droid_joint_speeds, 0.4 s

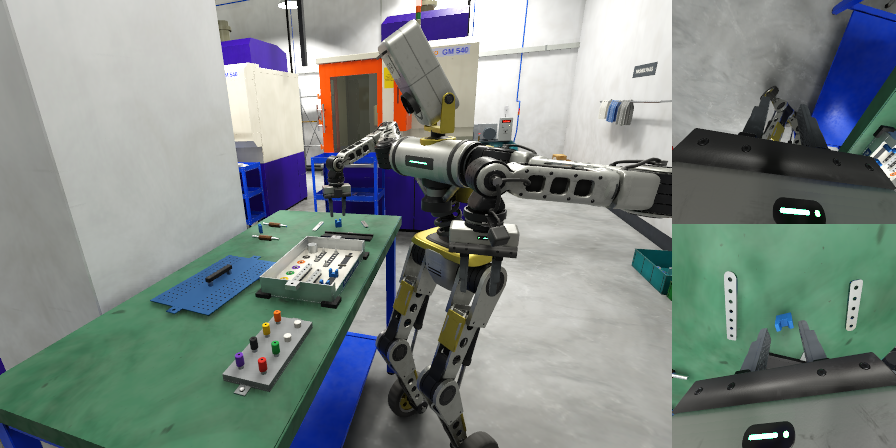R joints 74 132 -95 136 -95 71 -68, 144 -456 61, 0 0 -100, -95 31 0, 40. L joints 105 94 -97 126 94 -97 -107, 300 386 147, 0 0 -100, 65 -76 0, 39. Torso joints 425. Base. Camera 798 775 478, -44 -84 -32, -88 48 -5

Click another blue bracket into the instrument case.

[-0.03, -0.06, -0.15, -0.03, -0.12, -0.13, 0.02, 0.63, 0.00, 0.00, 0.00, 0.00, 0.00, 0.00, 0.00, 0.64, 0.000, 0.000, 0.000, 0.000]
